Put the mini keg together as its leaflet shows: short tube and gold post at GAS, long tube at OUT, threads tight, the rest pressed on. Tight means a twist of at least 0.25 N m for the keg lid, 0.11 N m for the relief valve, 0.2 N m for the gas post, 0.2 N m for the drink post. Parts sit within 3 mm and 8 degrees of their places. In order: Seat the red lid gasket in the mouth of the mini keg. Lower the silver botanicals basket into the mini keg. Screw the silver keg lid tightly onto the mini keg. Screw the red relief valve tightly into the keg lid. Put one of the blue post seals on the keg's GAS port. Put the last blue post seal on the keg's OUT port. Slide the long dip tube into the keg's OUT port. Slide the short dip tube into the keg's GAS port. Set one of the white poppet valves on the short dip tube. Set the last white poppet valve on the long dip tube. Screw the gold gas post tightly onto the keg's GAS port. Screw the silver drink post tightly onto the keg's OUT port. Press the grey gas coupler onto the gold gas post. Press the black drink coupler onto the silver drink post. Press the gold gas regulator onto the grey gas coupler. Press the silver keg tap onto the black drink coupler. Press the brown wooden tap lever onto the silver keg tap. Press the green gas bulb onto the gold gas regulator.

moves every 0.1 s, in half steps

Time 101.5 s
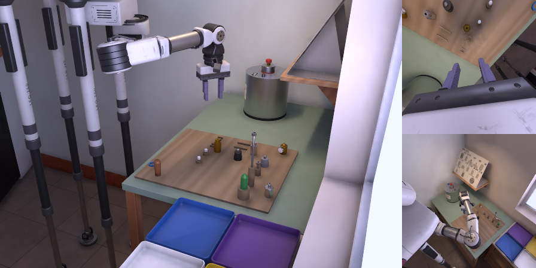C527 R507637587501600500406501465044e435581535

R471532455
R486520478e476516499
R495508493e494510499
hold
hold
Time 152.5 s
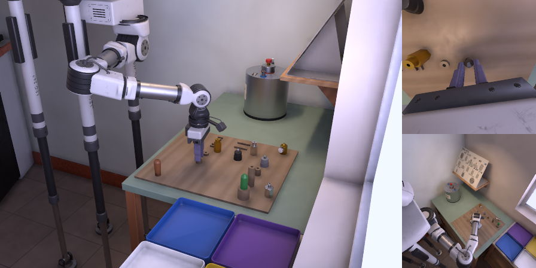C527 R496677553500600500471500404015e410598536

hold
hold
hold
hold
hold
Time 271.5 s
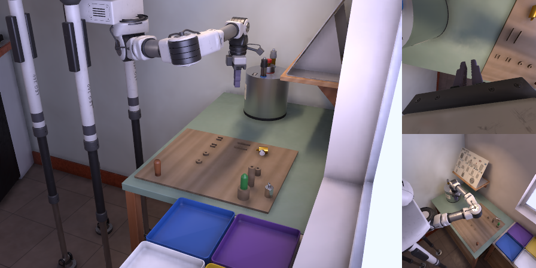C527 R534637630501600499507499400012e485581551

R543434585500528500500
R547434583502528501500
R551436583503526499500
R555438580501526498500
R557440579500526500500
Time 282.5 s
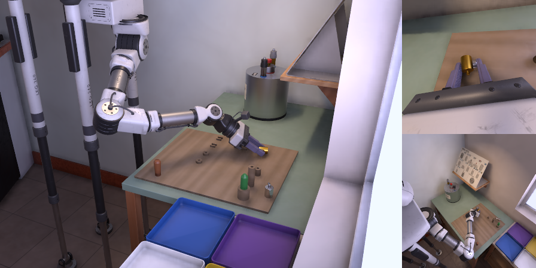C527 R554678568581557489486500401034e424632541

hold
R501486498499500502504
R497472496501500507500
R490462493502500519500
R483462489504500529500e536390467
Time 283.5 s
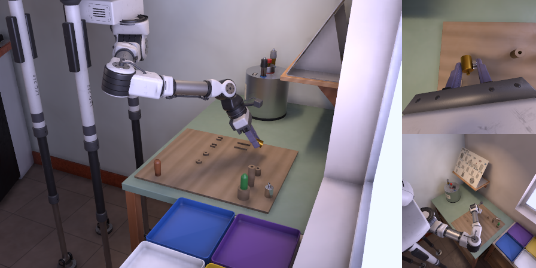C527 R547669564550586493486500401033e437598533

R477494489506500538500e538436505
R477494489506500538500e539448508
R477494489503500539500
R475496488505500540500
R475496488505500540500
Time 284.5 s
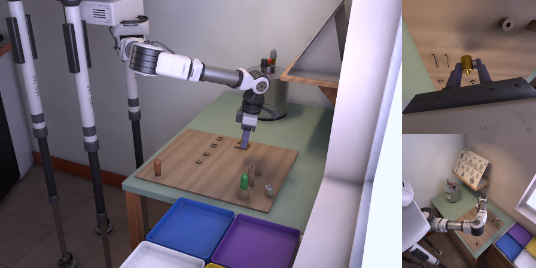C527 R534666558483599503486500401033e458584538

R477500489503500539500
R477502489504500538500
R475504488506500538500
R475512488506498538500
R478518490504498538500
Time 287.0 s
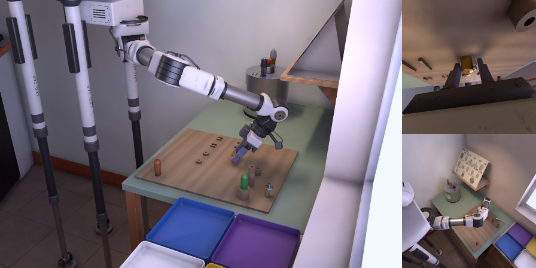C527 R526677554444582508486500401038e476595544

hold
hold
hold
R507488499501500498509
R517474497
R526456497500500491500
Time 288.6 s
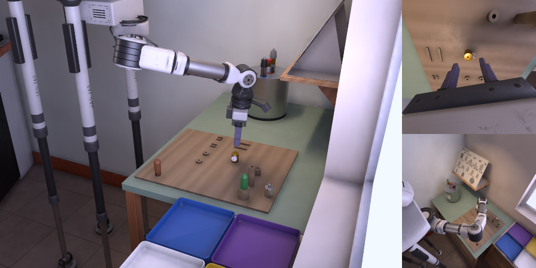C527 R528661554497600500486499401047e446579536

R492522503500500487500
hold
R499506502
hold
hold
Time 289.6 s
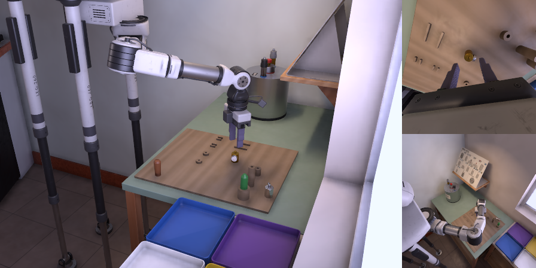C527 R528663555501600500545500411047e442582535

R500504500500412500500
R500506500500412500500
R500506500498414499500
R500508500498414499500
R500508500500418500500
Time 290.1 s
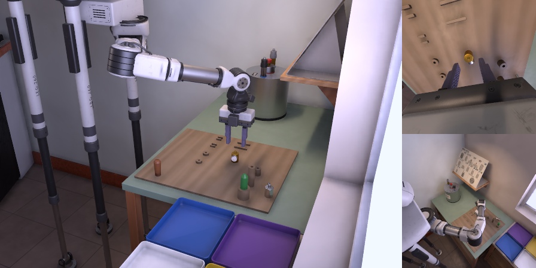C527 R528664555501600500592499460044e442584534

R500506500500446500500
hold
hold
hold
R498520499499508502500
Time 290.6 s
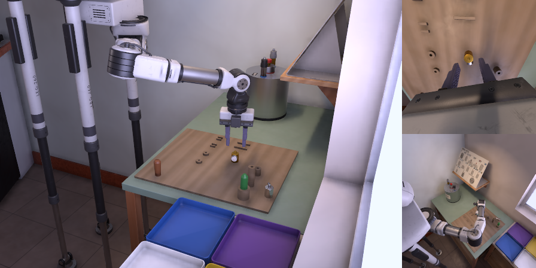C527 R528665555501600500598499483044e442585534

R498540499499516502500
R499550502500518500500
R499546502500514500500
R500536500500508500500
R500526500
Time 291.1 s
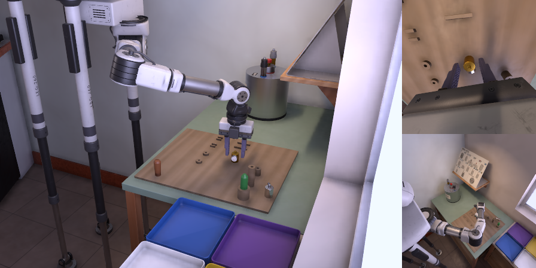C527 R527675555500600500596500472044e444590534

R501516498
R500510500
hold
hold
R500500500500500500468
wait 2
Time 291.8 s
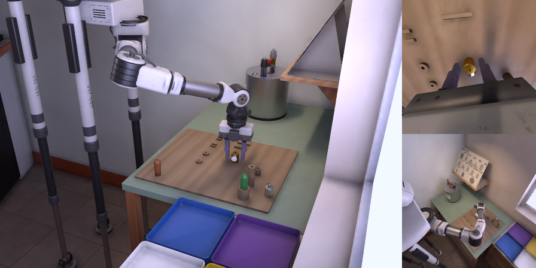C527 R527678555500600500596500472044e444592534

hold
hold
hold
hold
hold
R501480507
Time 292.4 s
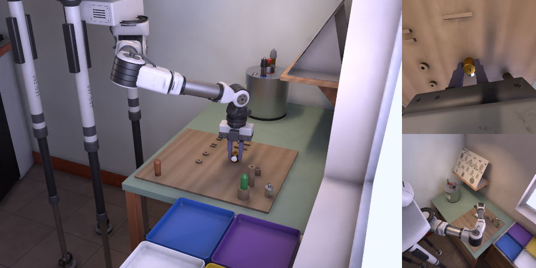C527 R527678555500600500596500472025e444592534

R501458521500502500500
R506438547500510500500
R509432573500520500500
R510432589500526500500
R511434592500530500500
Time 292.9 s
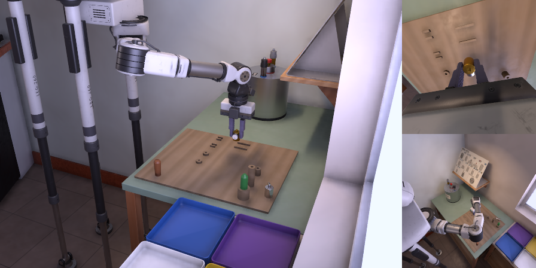C527 R529662571501600499591499458025e448583535

R511436592500534500500
R512438595502536501500e548470516
R511438596502536501500
R512438595500538500500
R512438595500540500500
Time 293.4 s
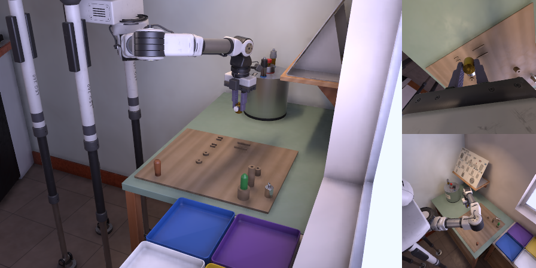C527 R533646595500600499572499431025e460574540

R512438595502542501500
R514438596503544499500e559478535
R516440595501544498500e562488537
R518440596500544500500e566486543
R521440595500544500500e570494548
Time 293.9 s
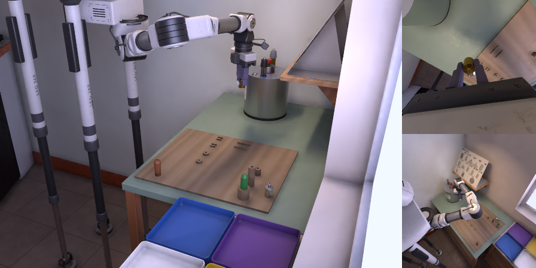C527 R537632617501600500544499410025e476567550

R523442595502544501500e572496553
R525444595502542501500e573504556
R530446594500542500500e571492568
R534448594500542500500
R541450593500542500500e563482582
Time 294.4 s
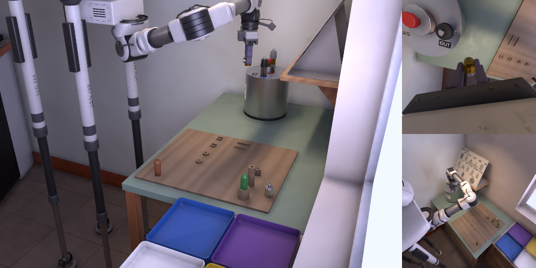C527 R545616643500600500504500400025e495565566

R547454592500540500500e564498584
R552460590500538500500e558496591
R557464588501536498500
R564466587501534498500
R570472585501532498500
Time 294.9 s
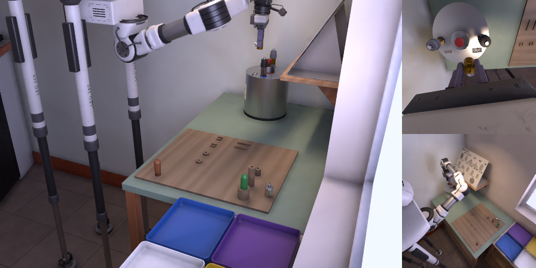C527 R559607664500600500474500403025e509562589

R574478581500528500500
R575486574498522499500
R564496560499512497500
R548506543
R528506520
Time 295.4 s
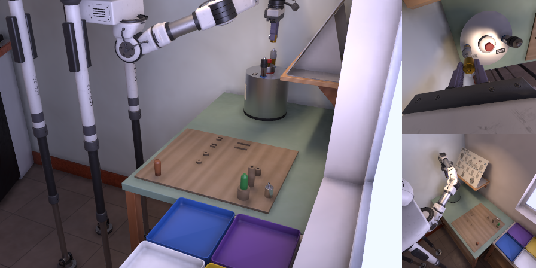C527 R576604682500600500459500409025e516563615

R511504505
hold
hold
R501512498500506500500
R500524500500512500500
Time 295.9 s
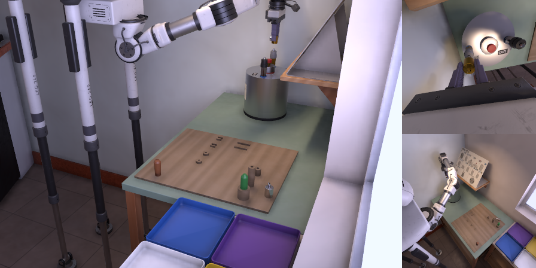C527 R577606682501600500457500410025e517564616

R500532500500512500500
R500528500500508500500
R500522500
R500514500500502500500
R500510500
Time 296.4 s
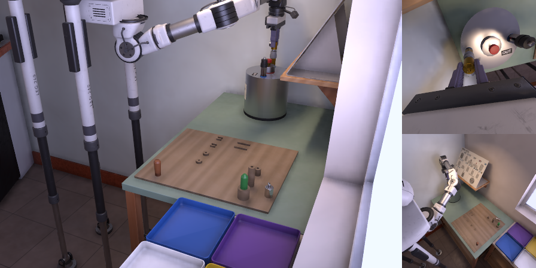C527 R577612682501600500452500412025e518566615

hold
R500502500
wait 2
R500506500
R500512500
R500514500
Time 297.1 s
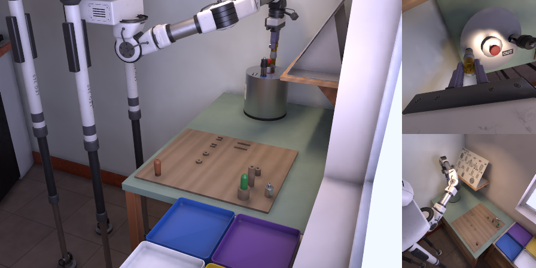C527 R577614682501600500452500412025e518567614

R500510500
R502512501
hold
R502514501
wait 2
R500508500
R500502500
R500500500
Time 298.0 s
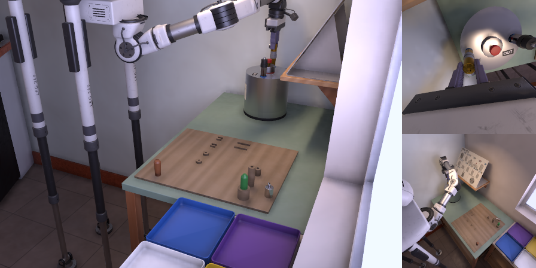C527 R577614682501600500452500412025e518567614

R500496500
hold
hold
R500498500
R500500500500500500514
R500502500500500500511
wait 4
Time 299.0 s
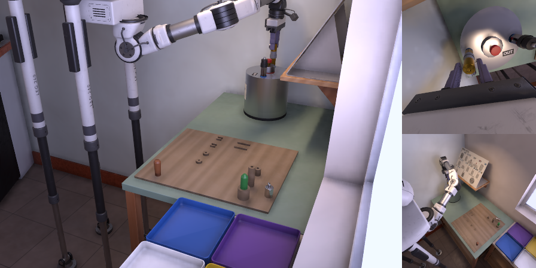C527 R577614682501600500452500412036e518567614

hold
hold
R500468500
R499438493500500500508
R487432463500504500500
R473452427500508500500
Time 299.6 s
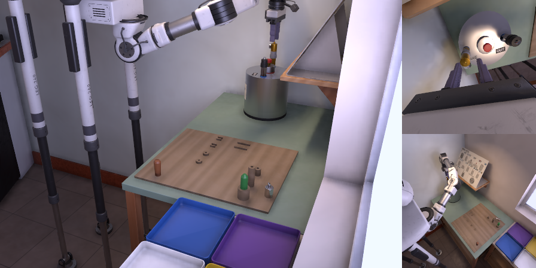C527 R575604677501600500450500413040e516563613

R467478399500512500500
R461496392502514501500
R462508390502518501500
R462512390500520500500
R463518389499520502500
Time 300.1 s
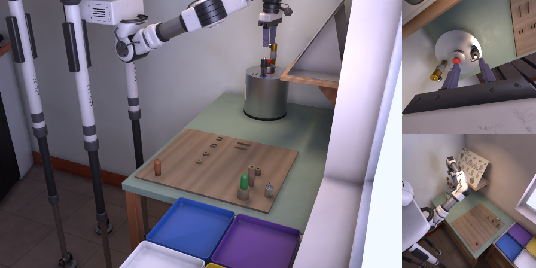C527 R565604650502600500438501421044e506559586

R465522389499520502500e455522405
R467524390499522502500e457540406
R468526391499524502500e448536410
R468526391500524500500
R468528391500524500500
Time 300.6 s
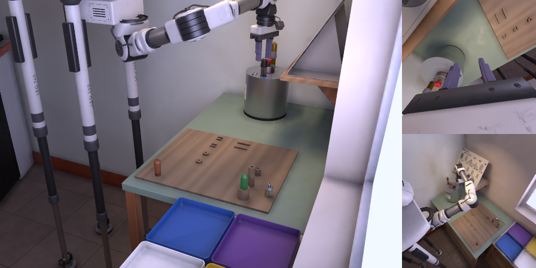C527 R556610622501600500424501435044e492565563

R473530391499526502500
R476534390499526502500
R477538391499526502500
R479538392500526500500
R484540392500526500500
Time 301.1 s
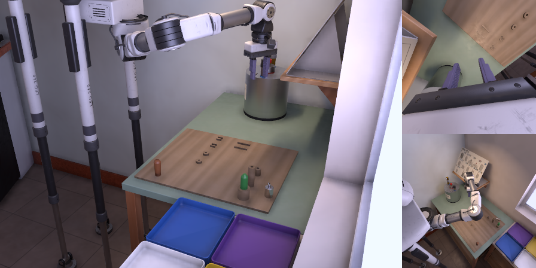C527 R549620594501600500411501455044e474568548

R486544391500526500500
R490546393499526502500e453530468
R493548395499526502500
R497550396500524500500
R500552395500524500500
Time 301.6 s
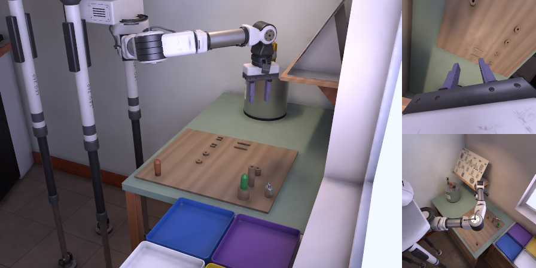C527 R547632567500600500403500476044e461576540

R502552396498524499500
R503554397498524499500
R505554398500524500500
R508554397500522500500
R509552395498522499500
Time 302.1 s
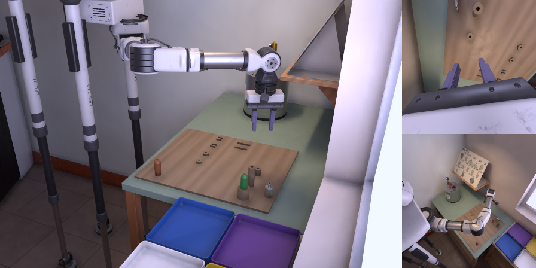C527 R548645540500600500400500496044e457583537

R509552395498520499500
R509550395498520499500
R506550396500518500500
R506548396500514500500
R506548401498510499500
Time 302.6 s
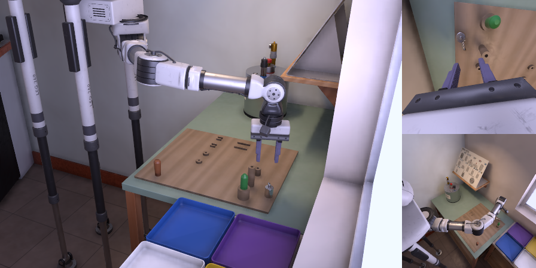C527 R549658513500600501401500512044e461592538

R505544420498506499500
R504538446
R504522473
hold
hold
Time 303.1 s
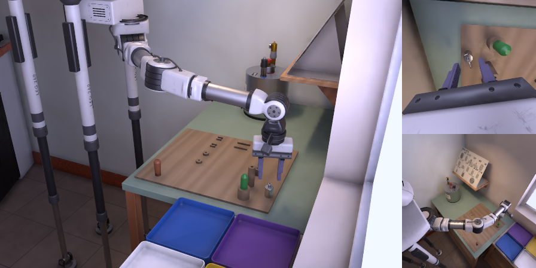C527 R549665503500600500401500514044e467597540

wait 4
R502498501
hold
hold
hold
R501520498500504500500
R504538497500506500500
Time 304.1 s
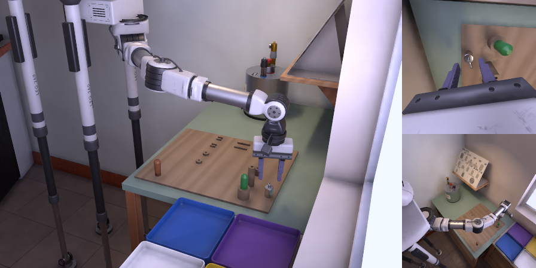C527 R550667503501600500401501516044e467598540

R504550497500506500500
R501548498499506502500
R499538497
R500528500
R500516500
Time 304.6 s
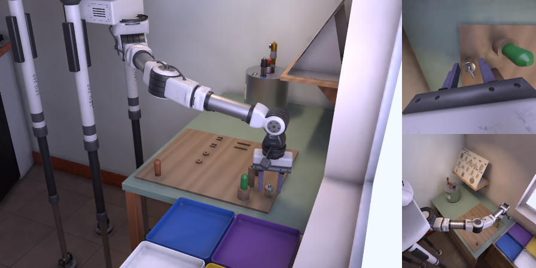C527 R550676503500600500402500519044e470603541

R500510500
hold
hold
R500500500500500500468
hold
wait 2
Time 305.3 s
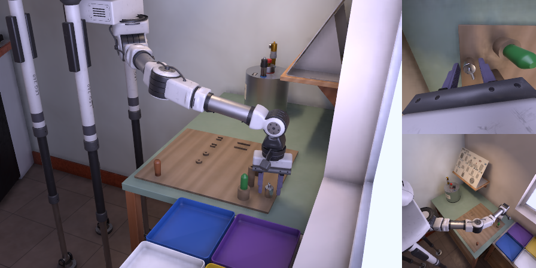C527 R550677502500600500402500519041e470604541

hold
hold
hold
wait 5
R499476506
R503450517500498500500
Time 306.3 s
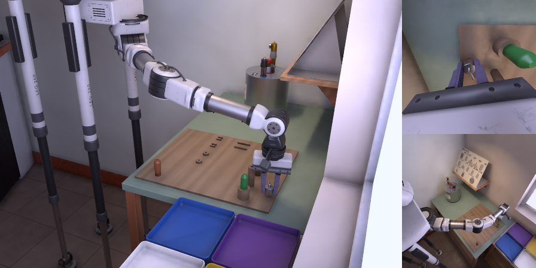C527 R550677503500600500402500519025e469603541

R508428544499492497500
R510426571500484500500
R510432594500478500500
R508440602502476501500
R506446607502474501500e488474497
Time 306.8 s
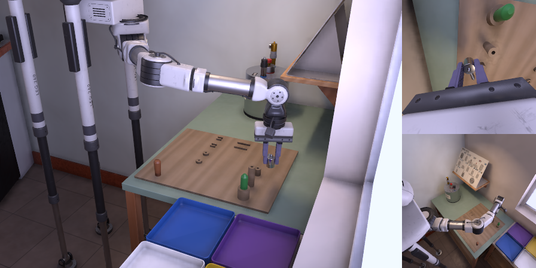C527 R552660519501600499400501507025e464592539

R503446608502472501500
R497448607500470500500
R493446606502470501500
R487444605502468501500
R484442606502466501500
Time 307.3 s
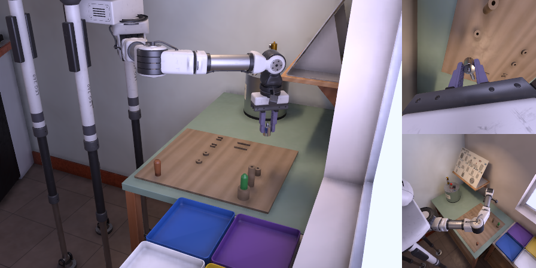C527 R552646549501600499402500479025e462585539

R481440604500466500500
R479440603502466501500
R478440600502466501500
R480440601502466501500
R485440604500466500500
